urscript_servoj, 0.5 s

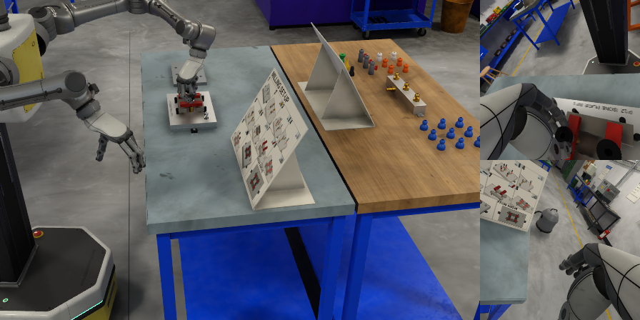R joints 20 106 -11 116 -101 67 -126, 502 -448 213, 0 0 -100, 94 -34 0, 104, tips 9 -10 133, 25 112 135, 6 113 135, -11 113 131. L joints 84 55 -79 94 121 -75 -75, 627 182 96, 12 15 -98, 55 81 19, 19, tips 16 -32 134, 26 -68 135, 6 -68 135, -11 -47 60. Torso joints 695. Base. Camera 843 -1718 1035, -1 84 -54, 100 2 0
servoj([0.3532, 1.8476, -0.1900, 2.0258, -1.7568, 1.1674, -2.2016]) # right
rq_move(0) # right
set_thumb([0.009, -0.010, 0.133]) # right
set_index([0.025, 0.112, 0.135]) # right
set_middle([0.006, 0.113, 0.135]) # right
set_ring([-0.011, 0.113, 0.131]) # right
servoj([1.4731, 0.9673, -1.3817, 1.6332, 2.1082, -1.3023, -1.3023]) # left
rq_move(207) # left
set_thumb([0.016, -0.032, 0.134]) # left
set_index([0.026, -0.068, 0.135]) # left
set_middle([0.006, -0.068, 0.135]) # left
set_ring([-0.011, -0.047, 0.060]) # left
set_torso([0.695])
set_base([0.000, 0.000, 0.0000])

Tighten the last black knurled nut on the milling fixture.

servoj([0.3550, 1.8466, -0.1895, 2.0271, -1.7569, 1.1703, -2.2007]) # right
servoj([1.5060, 0.8138, -1.3912, 1.5502, 2.0275, -1.7334, -2.2081]) # left
rq_move(243) # left
set_thumb([0.017, -0.057, 0.125]) # left
set_index([0.024, -0.057, 0.131]) # left
set_middle([0.006, -0.057, 0.131]) # left
set_ring([-0.011, -0.046, 0.061]) # left
set_base([0.000, 0.000, -0.0002])
